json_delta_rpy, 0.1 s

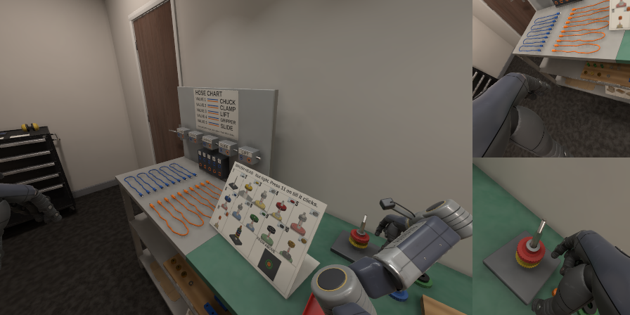R 557 -513 117, 14 22 -97, 84 -54 0, 47, tips 15 4 124, 15 89 126, 6 44 74, -10 40 66, -21 39 60. L 428 341 332, 0 0 -100, -100 0 0, 96, tips 15 12 123, 21 -106 124, 4 -106 125, -13 -107 122, -28 -104 102. Base. Camera 126 -8 594, 93 -9 -37, -9 -100 0

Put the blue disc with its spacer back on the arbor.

{"right": {"position": {"x": -20.7, "y": -3.4, "z": -3.9}, "rotation": {"roll": -0.2, "pitch": -0.1, "yaw": 1.5}, "grip": 0.50}}
